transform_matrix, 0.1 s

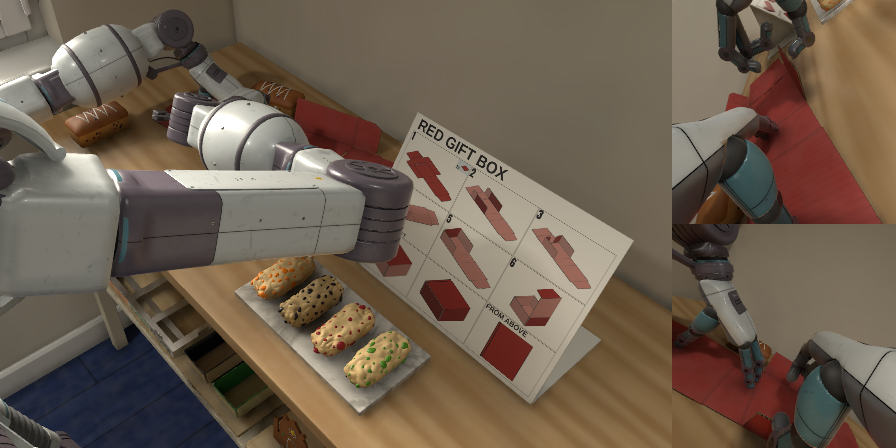R 679 118 91, 38 6 -92, 91 13 38, 30, tips 24 23 135, 24 93 136, 8 54 93. L 746 270 13, 17 6 -98, -24 97 2, 119, tips 17 17 150, 33 -152 143, 5 -158 149. Base. Camera -119 -759 938, 56 46 -68, 64 -77 0
right matrix: -0.145 0.914 0.378 0.679 0.989 0.132 0.061 0.118 0.006 0.383 -0.924 0.091; gripper: 0.030; thumb: 0.024 0.023 0.135; index: 0.024 0.093 0.136; middle: 0.008 0.054 0.093
left matrix: -0.955 -0.239 0.173 0.746 -0.233 0.971 0.059 0.270 -0.182 0.016 -0.983 0.013; gripper: 0.119; thumb: 0.017 0.017 0.150; index: 0.033 -0.152 0.143; middle: 0.005 -0.158 0.149
base: 0.000 0.000 0.000

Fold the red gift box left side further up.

right matrix: -0.149 0.905 0.398 0.684 0.989 0.136 0.062 0.119 0.002 0.402 -0.915 0.062; gripper: 0.031; middle: 0.008 0.054 0.092
left matrix: -0.962 -0.226 0.149 0.744 -0.216 0.973 0.081 0.270 -0.164 0.045 -0.985 -0.001; thumb: 0.019 0.015 0.151; middle: 0.009 -0.151 0.153
